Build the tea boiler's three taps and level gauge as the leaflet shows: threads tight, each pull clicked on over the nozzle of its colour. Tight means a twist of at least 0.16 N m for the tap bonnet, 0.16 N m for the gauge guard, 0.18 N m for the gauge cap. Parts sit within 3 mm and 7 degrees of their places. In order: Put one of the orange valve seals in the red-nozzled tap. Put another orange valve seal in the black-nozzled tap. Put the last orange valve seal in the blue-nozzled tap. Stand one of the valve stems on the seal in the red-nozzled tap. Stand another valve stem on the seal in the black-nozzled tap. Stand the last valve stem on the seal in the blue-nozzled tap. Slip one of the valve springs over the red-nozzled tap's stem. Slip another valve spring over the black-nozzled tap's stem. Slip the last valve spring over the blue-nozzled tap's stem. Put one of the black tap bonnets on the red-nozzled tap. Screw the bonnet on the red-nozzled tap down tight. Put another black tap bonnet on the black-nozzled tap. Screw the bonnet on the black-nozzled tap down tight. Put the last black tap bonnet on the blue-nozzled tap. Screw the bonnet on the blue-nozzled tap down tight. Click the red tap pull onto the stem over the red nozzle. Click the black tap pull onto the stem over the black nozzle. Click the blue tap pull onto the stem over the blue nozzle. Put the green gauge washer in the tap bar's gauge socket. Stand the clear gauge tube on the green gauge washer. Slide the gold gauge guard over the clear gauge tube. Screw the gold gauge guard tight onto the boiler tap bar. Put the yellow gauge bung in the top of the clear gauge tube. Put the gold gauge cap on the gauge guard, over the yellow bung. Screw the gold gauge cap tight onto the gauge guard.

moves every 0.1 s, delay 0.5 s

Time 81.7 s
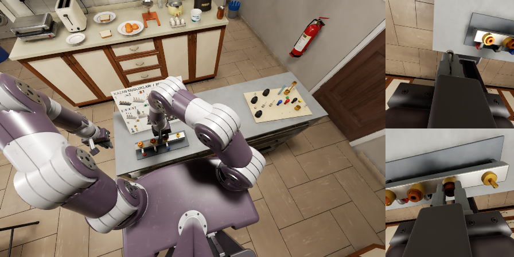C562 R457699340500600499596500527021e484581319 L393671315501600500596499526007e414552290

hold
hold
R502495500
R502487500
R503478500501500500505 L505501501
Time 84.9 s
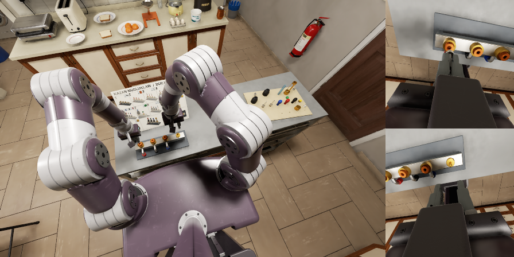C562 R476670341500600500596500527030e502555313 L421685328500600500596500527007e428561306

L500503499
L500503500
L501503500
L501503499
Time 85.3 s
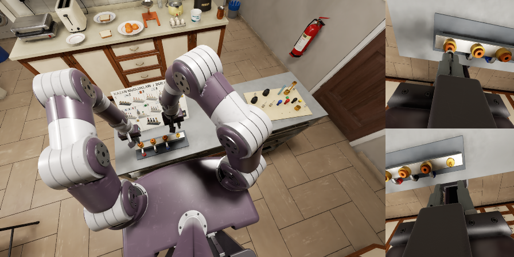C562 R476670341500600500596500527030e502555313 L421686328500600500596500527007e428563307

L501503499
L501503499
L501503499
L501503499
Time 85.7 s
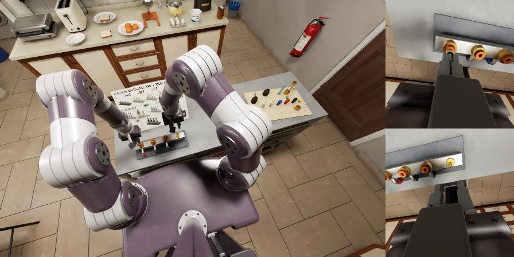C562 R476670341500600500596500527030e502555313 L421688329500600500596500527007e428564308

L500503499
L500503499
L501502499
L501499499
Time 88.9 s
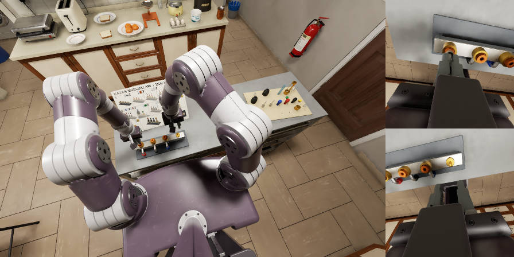C562 R476670342500600500596500527030e501555314 L421691329500600500596500527007e427567310

L501498499
hold
hold
hold
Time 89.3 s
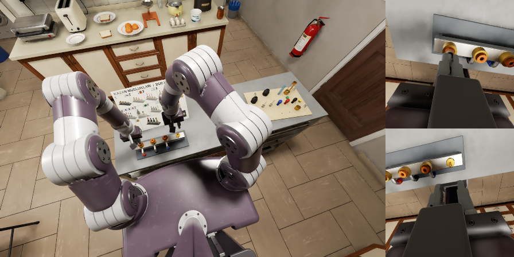C562 R476670342500600500596500527030e502555313 L421691329500600500596500527007e427567310

hold
hold
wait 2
L501498499
L501496499
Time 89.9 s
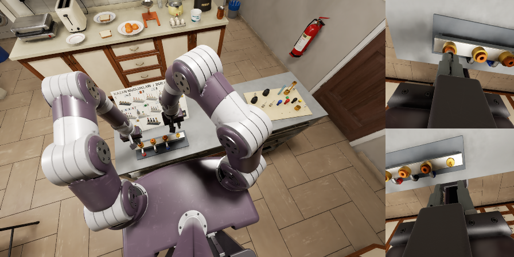C562 R476670341500600500596500527030e502555313 L421691329500600500596500527007e427567309

hold
hold
hold
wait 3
L500499498
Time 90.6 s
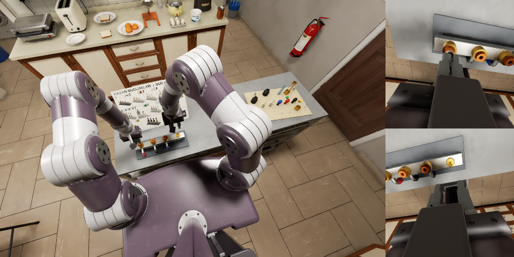C562 R476670341500600500596500527030e502555313 L421690328500600500596500527007e427566309

L500500498
L501501499500499500500
L501501499
L501501499
L501502499
L501502499
L501499499
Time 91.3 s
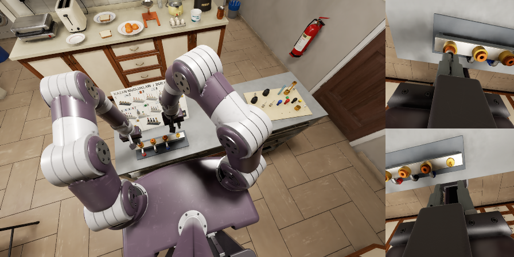C562 R476670341500600500596500527030e502555313 L421690328500600500596500527007e427566309

hold
hold
hold
hold
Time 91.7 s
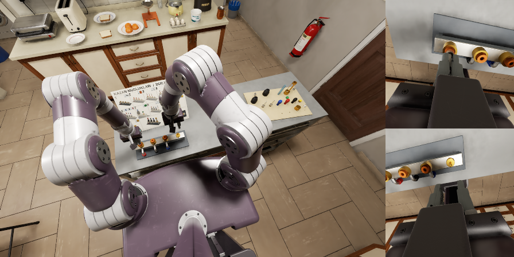C562 R476670341500600500596500527030e502555313 L421691328500600500596500528007e427567310

hold
L501499499500500500517
hold
hold
hold
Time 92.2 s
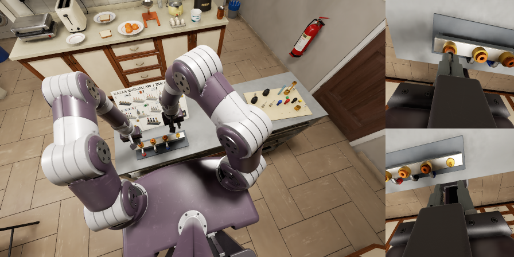C562 R476670341500600500596500527030e502555313 L421691328500600500596500528007e427567309

hold
L501494499
L501486499500500501500
L500478499500501501505
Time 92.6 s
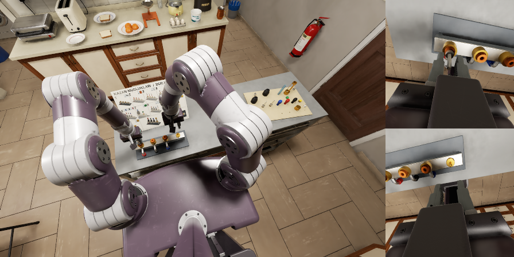C562 R476670341500600500596500527030e502555313 L421691328500600500596500528024e427567309

L500473499
L495474498
L489478495500500500497
L482483493
L476487490
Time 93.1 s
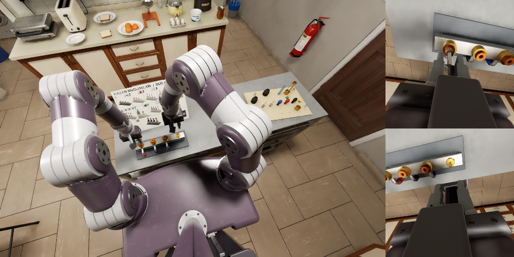C562 R476671341500600500596500527030e502555313 L421688328500600500596500528024e428564308

L474489489
L474490489
L474490488
L475490489
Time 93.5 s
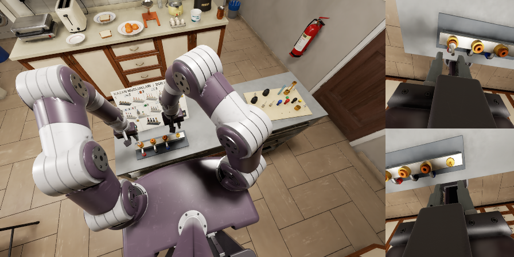C562 R476670341500600500596500527030e502555313 L419678327499600500596501527026e428556302

L479491491
L485493493
L493496496
hold
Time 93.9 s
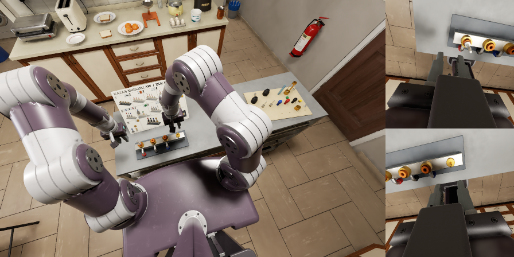C562 R476670342500600500596500527030e502555313 L408673323500600500596500527026e422552296

hold
L501499499
B500498500
B500492500
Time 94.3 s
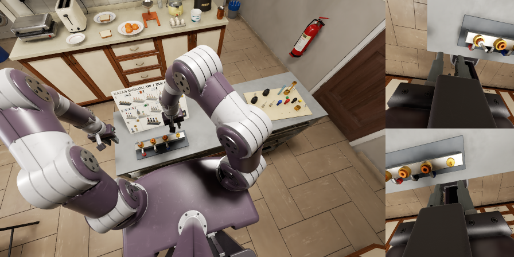C562 R476670342500600500596500527030e502555313 L398669320500600500596500527026e418551292

B500486500
B500479500
B501473500
B501467500
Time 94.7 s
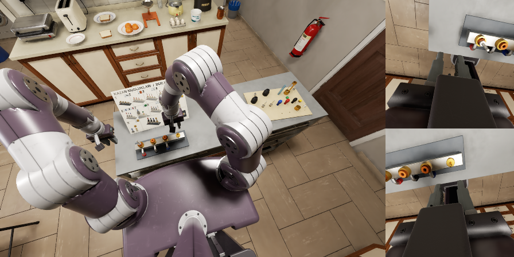C562 R476670342500600500596500527030e502555313 L398669319499600500596500527026e417551291

B500462500
B500456501
B501451501
B501447500
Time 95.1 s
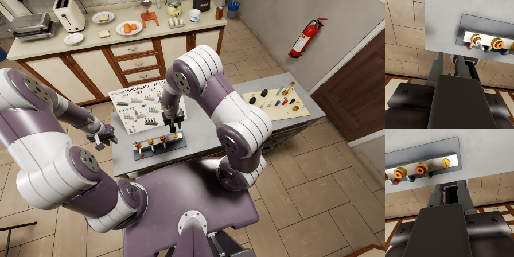C562 R477670342500600500596500527030e504555314 L399669319500600500596500527026e419550292

B501443500
B501438501
B500435501
B500433500
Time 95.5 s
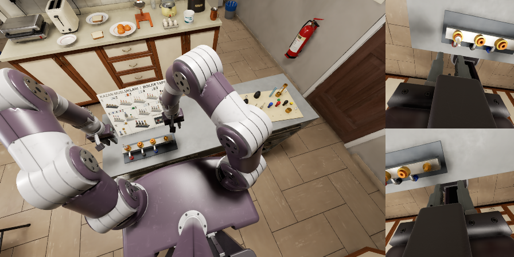C562 R477671342500600500596500527030e503555313 L398669319500600500596500527026e418550291

B501431500
B501429501
B501428501
B501427500
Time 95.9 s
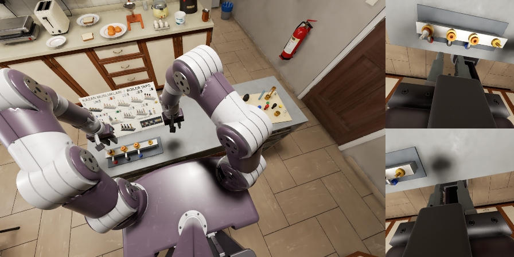C562 R476671342500600500596500527030e503555313 L398669319499600500596500527026e418551291

B501427500
B501429500
B501430501
B501431501
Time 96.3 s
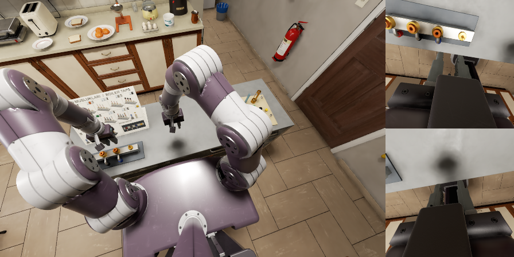C562 R476670342500600500596500527030e502555313 L398669319499600500596501527026e418551292

B501433500
B500437500
B500441501
B501444501
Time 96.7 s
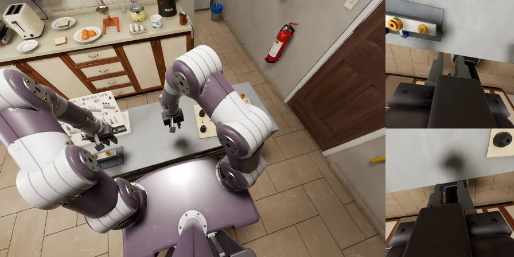C562 R476670341500600500596500527030e502555313 L398669319499600500596501527026e417551291

B501449500
B500454500
B500459500
B501464500
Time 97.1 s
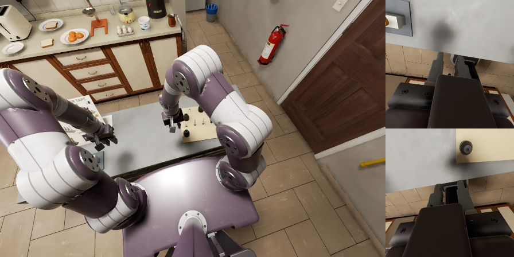C562 R476671341500600500596500527030e501555313 L397669319499600500596501527026e417551291

B501470500
B500476501
B500482501
B500489500
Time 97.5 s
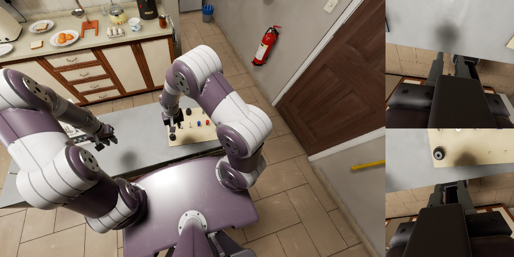C562 R476671341500600500596500527030e501555313 L397669319499600500596501527026e417551291

hold
hold
hold
hold
